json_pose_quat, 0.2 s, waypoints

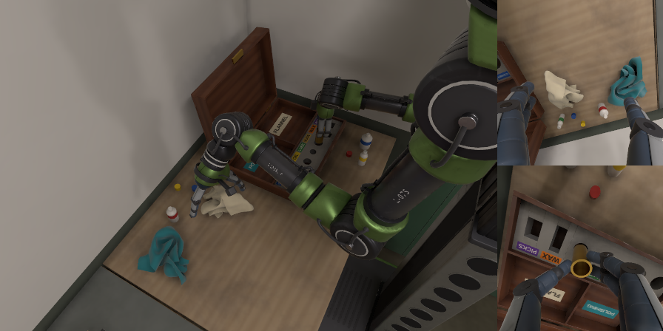R 372 -246 99, 0 0 -100, -50 87 0, 19, tips 0 -19 145, 12 18 146, -12 18 146. L 497 212 199, 0 0 -100, 42 91 0, 126, tips 0 75 145, 12 -74 147, -12 -74 147. Base. Camera 156 592 983, 32 -52 -79, -87 -49 -3
{"right": {"position": [0.372, -0.246, 0.099], "rotation": [0.002, 0.257, -0.966, 0.002], "gripper": 0.019, "thumb": [0.000, -0.019, 0.145], "index": [0.012, 0.018, 0.146], "middle": [-0.012, 0.018, 0.146]}, "left": {"position": [0.497, 0.212, 0.199], "rotation": [0.002, -0.214, -0.977, 0.000], "gripper": 0.126, "thumb": [0.000, 0.075, 0.145], "index": [0.012, -0.074, 0.147], "middle": [-0.012, -0.074, 0.147]}, "base": [0.000, 0.000, 0.000]}

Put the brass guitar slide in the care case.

{"right": {"position": [0.372, -0.246, 0.093], "gripper": 0.005, "thumb": [0.000, -0.007, 0.140], "index": [0.012, 0.008, 0.142], "middle": [-0.012, 0.007, 0.143]}}
